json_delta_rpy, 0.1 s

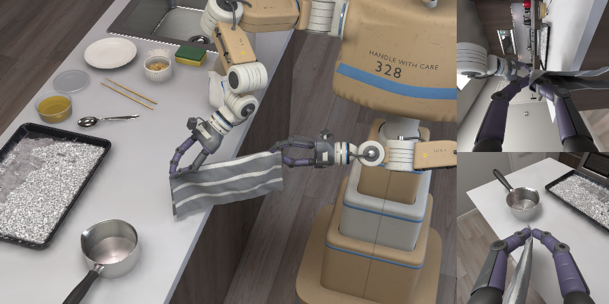R 527 -511 1083, 59 -54 -60, -68 -73 -2, 0, tips 0 -11 148, 0 4 148. L 392 -291 1078, 22 -97 -8, -2 7 -100, 0, tips 0 2 146, 0 -11 148. Camera 1513 -11 2239, -66 -24 -71, -32 95 -2

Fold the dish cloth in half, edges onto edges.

{"right": {"position": {"x": -10.3, "y": -4.4, "z": -8.9}, "rotation": {"roll": 1.6, "pitch": -0.2, "yaw": -1.6}}, "left": {"position": {"x": -3.0, "y": -0.4, "z": -4.3}, "rotation": {"roll": 0.2, "pitch": -0.2, "yaw": -0.3}}}
